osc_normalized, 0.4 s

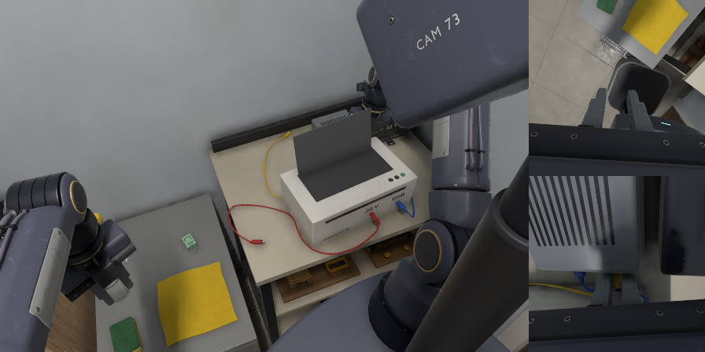R 508 -419 48, 5 25 -97, -24 -94 -26, 11. L 332 299 268, -2 1 -100, 26 -97 -1, 27. Base. Camera -61 205 825, 60 -32 -74, -54 -83 -9

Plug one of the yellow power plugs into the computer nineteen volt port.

[0.012, -0.007, 0.000, 0.000, 0.000, 0.000, 1.00, -0.002, 0.001, 0.000, 0.000, 0.000, 0.000, 0.51, 0.000, 0.000, 0.000]
